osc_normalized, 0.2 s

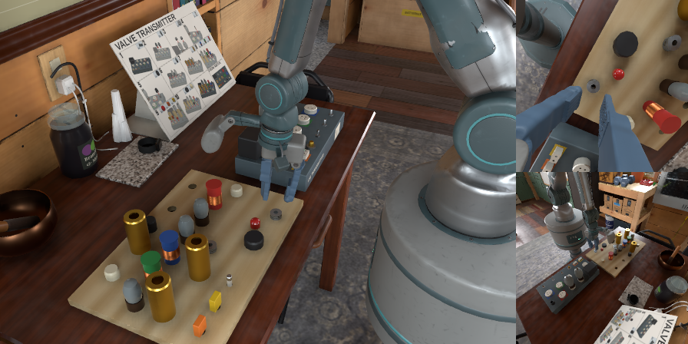R 410 66 76, 8 3 -100, 88 47 8, 33. Camera -32 693 696, 48 -64 -59, -80 -60 0

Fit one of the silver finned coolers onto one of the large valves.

[-0.026, 0.033, -0.123, 0.009, -0.008, -0.009, 0.26]
